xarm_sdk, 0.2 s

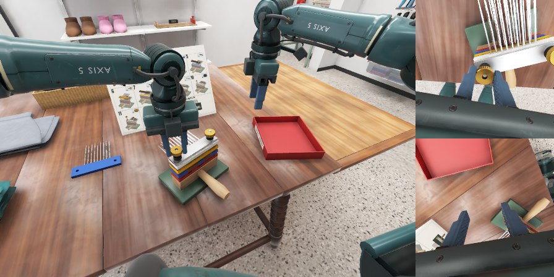R 540 -293 218, 0 0 -100, -97 25 0, 55. L 454 -41 162, 0 0 -100, -2 -100 0, 29. Base. Camera 111 -23 489, 73 -21 -65, -28 -96 0
right.set_servo_cartesian([539.9, -293.4, 218.3, 179.9, 0.1, -104.5])
right.set_gripper_position(428)
left.set_servo_cartesian([454.5, -41.2, 162.3, -180.0, 0.0, -1.3])
left.set_gripper_position(223)
base.move(0.0, 0.0, 0.0)

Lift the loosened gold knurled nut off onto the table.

right.set_servo_cartesian([539.1, -293.5, 219.0, 179.9, 0.1, -109.0])
left.set_servo_cartesian([453.7, -40.9, 165.7, -180.0, -0.1, 20.6])
left.set_gripper_position(0)
base.move(-0.1, 0.1, 0.0)
